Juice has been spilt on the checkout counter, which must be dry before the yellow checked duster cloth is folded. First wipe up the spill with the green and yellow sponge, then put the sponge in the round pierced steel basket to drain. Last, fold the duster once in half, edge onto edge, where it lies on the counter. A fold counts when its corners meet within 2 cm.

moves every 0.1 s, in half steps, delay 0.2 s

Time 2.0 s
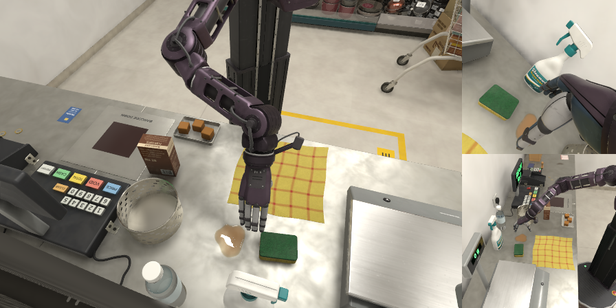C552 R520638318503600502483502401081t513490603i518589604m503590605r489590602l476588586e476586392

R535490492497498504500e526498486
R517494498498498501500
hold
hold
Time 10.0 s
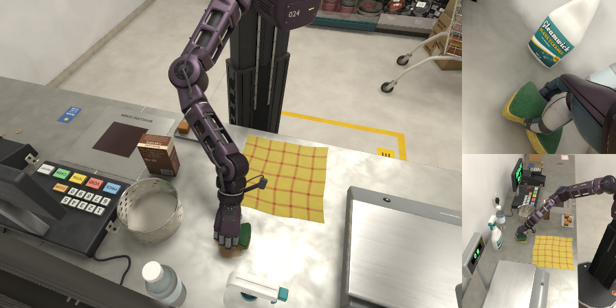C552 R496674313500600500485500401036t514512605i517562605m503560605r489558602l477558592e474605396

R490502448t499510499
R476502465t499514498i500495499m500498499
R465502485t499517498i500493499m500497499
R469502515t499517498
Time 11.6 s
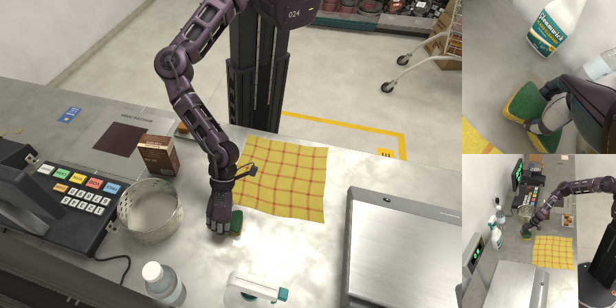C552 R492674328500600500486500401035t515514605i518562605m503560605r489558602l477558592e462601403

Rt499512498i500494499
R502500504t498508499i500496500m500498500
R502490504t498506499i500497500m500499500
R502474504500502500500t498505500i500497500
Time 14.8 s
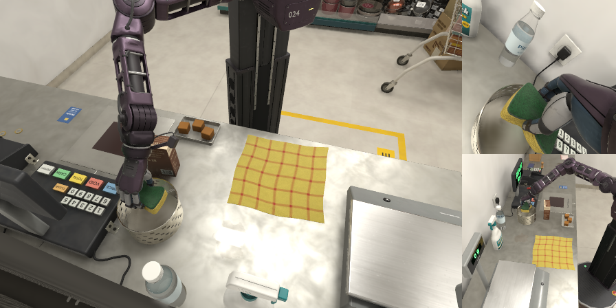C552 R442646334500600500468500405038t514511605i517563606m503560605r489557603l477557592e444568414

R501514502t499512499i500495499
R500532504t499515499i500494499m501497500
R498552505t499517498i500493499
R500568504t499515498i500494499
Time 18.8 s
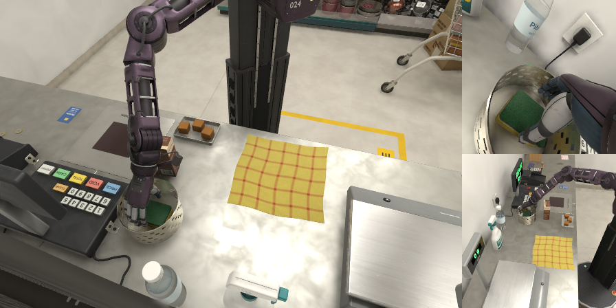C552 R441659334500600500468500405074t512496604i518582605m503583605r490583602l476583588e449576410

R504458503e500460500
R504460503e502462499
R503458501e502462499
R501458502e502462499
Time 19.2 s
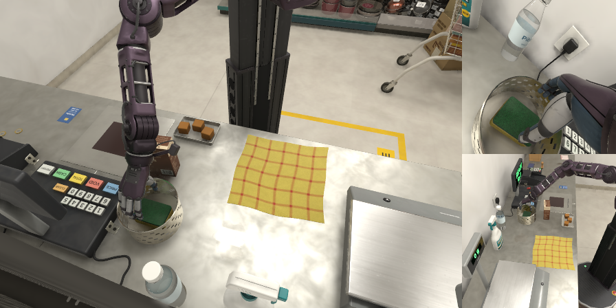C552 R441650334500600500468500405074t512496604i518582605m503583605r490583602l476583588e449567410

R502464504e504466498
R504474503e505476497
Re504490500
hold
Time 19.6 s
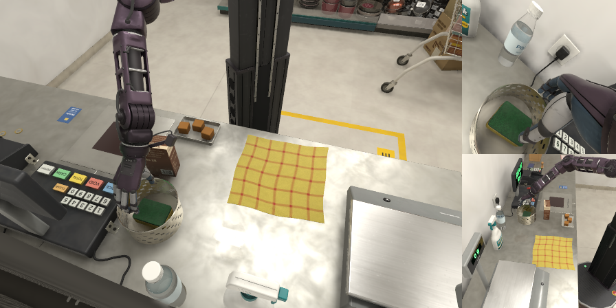C552 R441644334500600500468500405074t512496604i518582605m503583605r490583602l476583588e450559410

hold
hold
hold
R515498507500502500500t500509500i500492500m500492500r500492500l500487504
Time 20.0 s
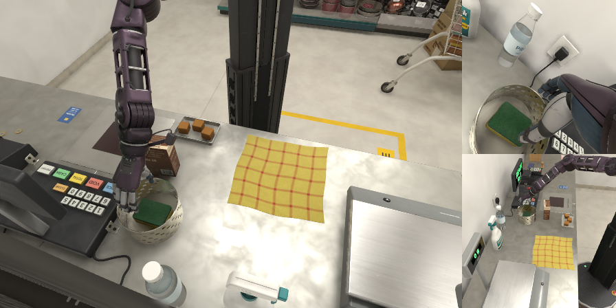C552 R441644334500600500468500405074t512496604i518582605m503583605r490583602l476583588e450559410

R528500514t500514500i500487500m500487500r500487500l500478504
R552500524500504500500t500513500i500487500m500488500r500487500
R576502534500506500500t500513500i500487500m500488500r500488500l501494500
R592502539500506500500t500511500i500489500m500488500r500489500l501498500
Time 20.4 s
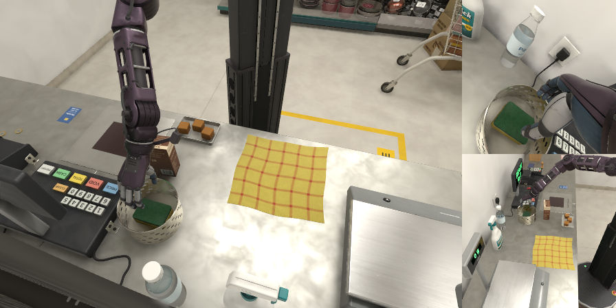C552 R449644337500600500466500406048t513509604i518569605m503570605r490570602l476563592e449558411

R599502544500508500500t500505500i500498500m500499500r500495500l500502500
R605502545500508500500t500502500i500497500m500497500r500497500l500498500
R606502544500508500500i500499500m500499500r500498500
R604504544502508499500t500505500i500496500m500496500
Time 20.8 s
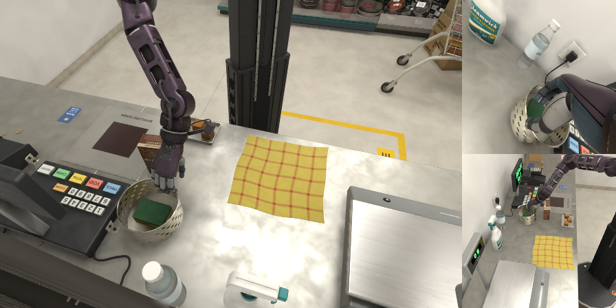C552 R467645345500600499461499408034t513517604i518563605m503564605r490562602l477564592e448558412

R605504545502508499500t500501500i500499500m501500500e519536489
R605506545500508500500t501507499i500497500m500498500
R600506541500508500500t500502500i500499500m500499500
R575506532t500507499i500496500m500497500
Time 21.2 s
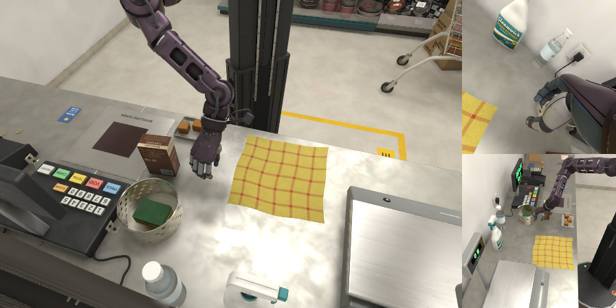C552 R489646355500600499455499410028t513520604i518559605m504561605r490560602l477562592e452567410

R548504521502502499500t500497500i500501500m500499500
R535504517502502499500
R533504514500504500500
R537504514e520514487
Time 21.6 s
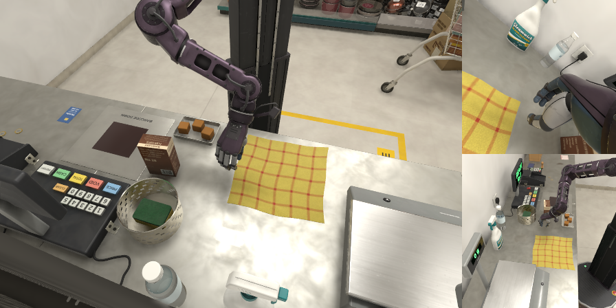C552 R502647360500600500452500412026t513520604i518559605m503559605r490560602l477562592e457575409

R540504515e524482460
R538504516502502499500e532456437
R534504516e539448430
R530504518500504500500e548450433
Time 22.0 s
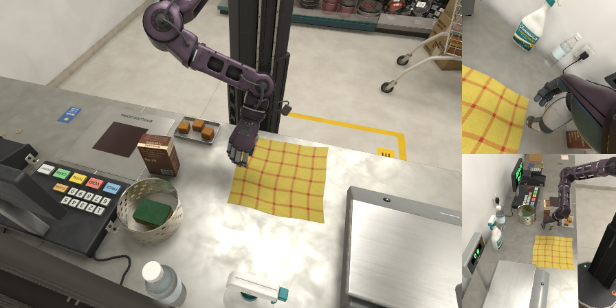C552 R511648363501600500451500413028t513519604i518559605m503559605r490560602l477562592e463573401

R529504516e554458441
R531504515501502502500e558464448
R534504516501502502500e560474456
R552508524501504502500e588474449
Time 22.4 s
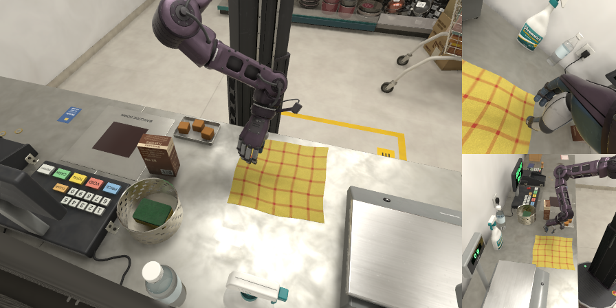C552 R517649366501600500449500414028t513519604i518559605m503559605r490560602l477562592e475564388

R579514536503506501500e632480446
R598518542501508502500e656488456
R602520544501510502500e654500477
R602522544500510500500e639510497
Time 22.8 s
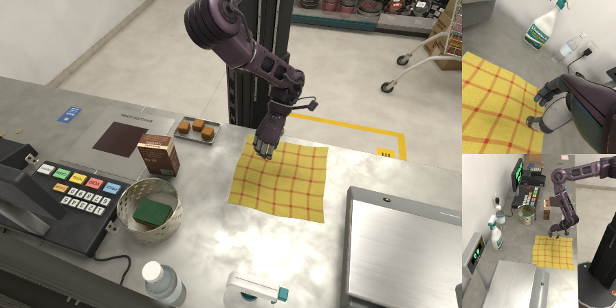C552 R531652373501600500446500416028t513519604i518559605m503559605r490560602l477562592e500560378

R600526545500508500500e626522513
R598528546500508500500e615530526
R600528545500508500500e603532535
R594528542500506500500e591534541
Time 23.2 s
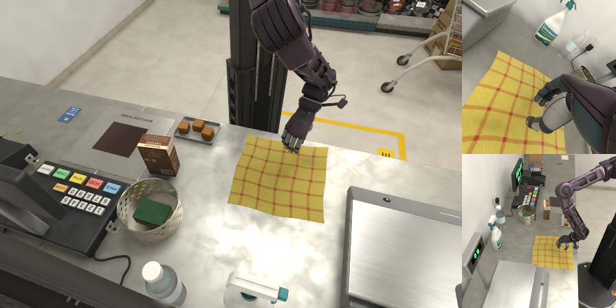C552 R555658383500600499439500421028t513519604i518559605m503559605r490560602l477562592e528564380

R586528540500506500500e576532543
R565522531e554526536
R543514520502502499500e534516525
R522506511502502499500
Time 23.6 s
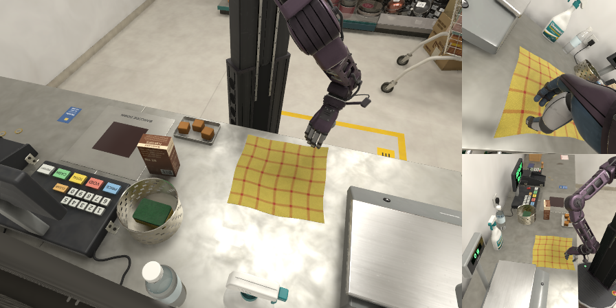C552 R570663389500600500436499423028t513519604i518559605m503559605r490560602l477562592e545571389

R508502507
R501500502
hold
hold
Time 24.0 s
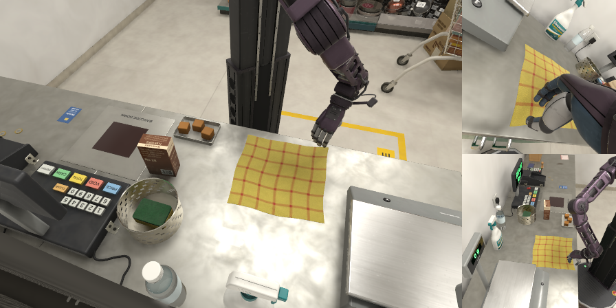C552 R573664391500600500436500423028t513519604i518559605m503559605r490560602l477562592e547572391

hold
hold
R498500501
hold
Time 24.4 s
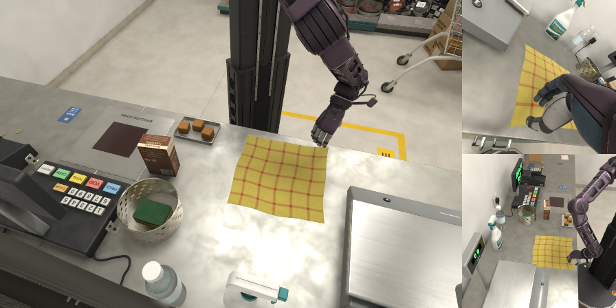C552 R573664391500600500436500423028t513519604i518559605m503559605r490560602l477562592e547572391

hold
R501502502
R502510499
R504522498
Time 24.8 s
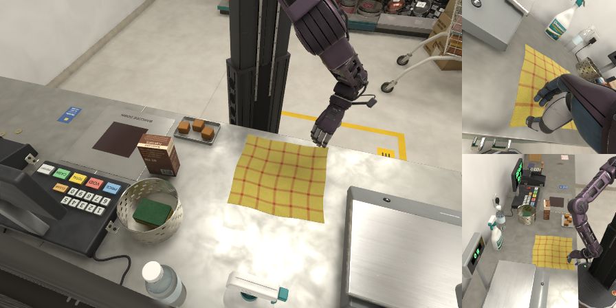C552 R573665390500600500436500423028t513519604i518559605m503559605r490560602l477562592e547572391

R504536495498500501500
R503544496
R502538499e494538522
R501528502e490530515
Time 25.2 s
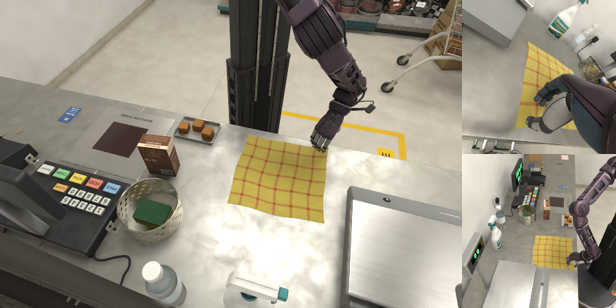C552 R574672389499600500436500423028t513519604i518559605m503559605r490560602l477562592e548578394

R501516502
R501504502
hold
hold
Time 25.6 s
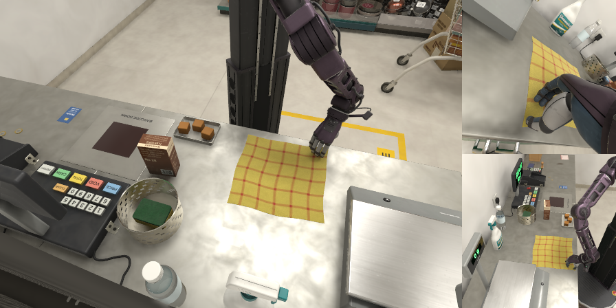C552 R574676389500600500436500423028t513519604i518560605m503559605r490560602l477562592e546582397

hold
R501502502
R501504502
R501506502
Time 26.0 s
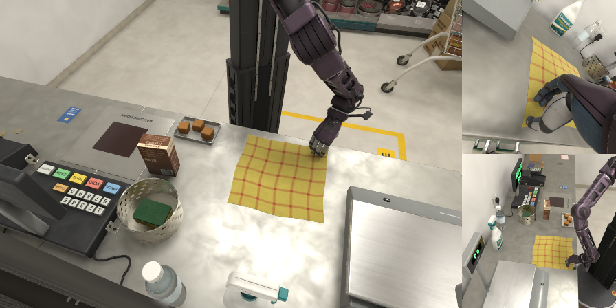C552 R574676389500600500436500423028t513519604i517559605m503559605r490560602l477562592e546582397

Rt500500501m500501500
hold
Rt500502500i500499500m500499500r500494500l500494500
Rt501507499i500496500m500497500r500493500
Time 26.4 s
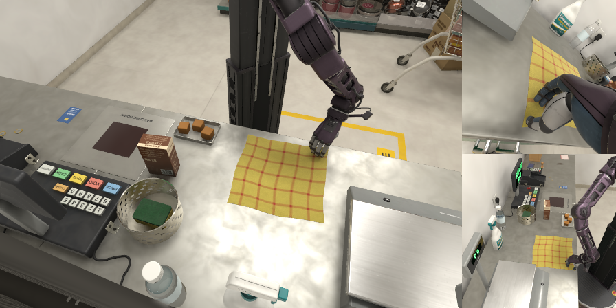C552 R574676389500600500436500423028t513519604i517560605m503560605r490560602l477562592e546582397

Rt501508498i500495499
Rt501505499l500497500
Rt500501500i500498500m500499500r500498500
Rt500498501i500500501l500498500
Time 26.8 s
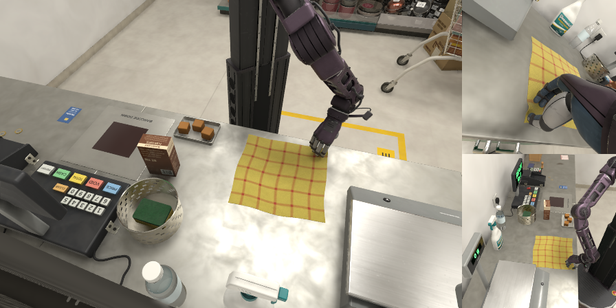C552 R574676389500600499436499423017t513526603i517555604m503556604r490554602l477555592e546582397

Rt500499500m500499500r500498500
R500506504t500504499i500497499m500498500l500498500
Rt500507499i500496499m500497500
Rr500499500
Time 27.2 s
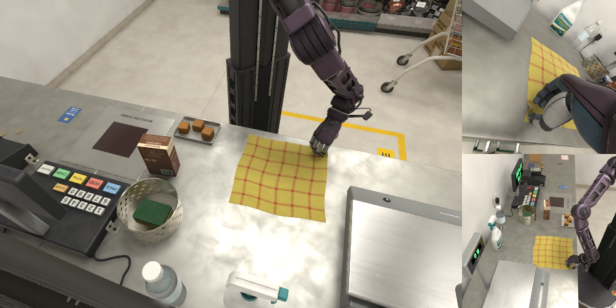C552 R574676389500600499436499423016t513526603i517554605m504555604r490552602l477553592e546582397

Rt500505499i500497500m500498500r500498500l500499500
Rt500503499i500497500m500498500l500498500
Rt500503499r500498500
Ri500498500m500499500r500498500l500498500
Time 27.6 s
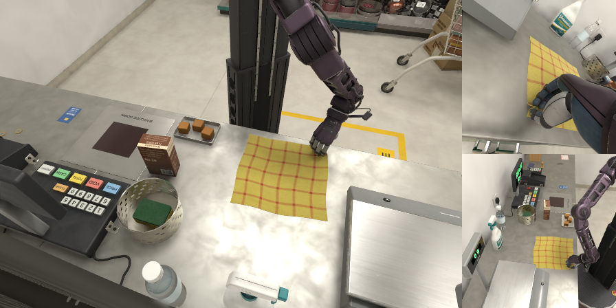C552 R573676389500600499436499423005t513533602i517550604m504551604r490550602l477552592e546582397

Rm500499500
hold
R501498502500500500500t500502500i500499500r500499500l500499500
R501494502m500499501
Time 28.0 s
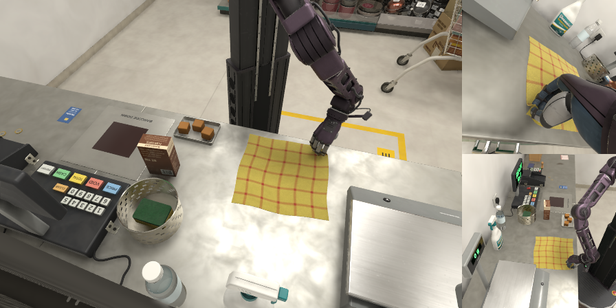C552 R573676389500600499436499423002t513534601i517548604m504550604r490548602l477550592e546582397

R502490499502500499500r500499500l500498500
R501476497504500498500t500502500i500498500m500498500r500498500
R498466496504500498500
R497468495t500503499i500497499r500498500l499499500
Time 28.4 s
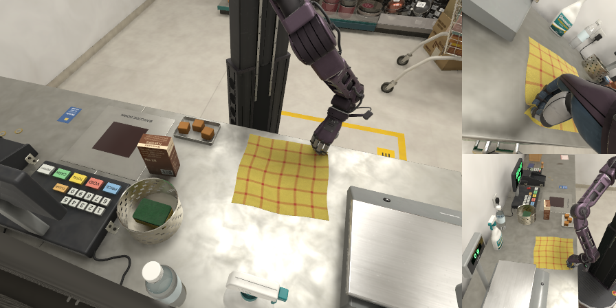C552 R574672389501600501436501423000t513535602i517548604m504549604r490546602l477548592e545580395

R500478496502500499500t500504499m500498500l499498500
Ri500497499r500499500
R501496502l500499500
Ri500496499r500499500l500499500
